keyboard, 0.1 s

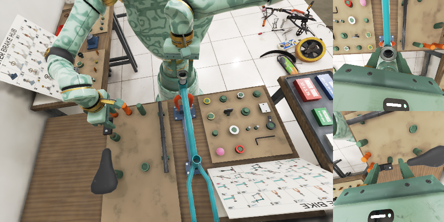R -276 513 226, 0 100 0, 10 0 -99, 54. L 2 453 370, -3 98 -21, -99 0 16, 45. Base. Camera 787, -11 90 43, 99 13 0

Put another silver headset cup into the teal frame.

L> f1 s1 i3 x10
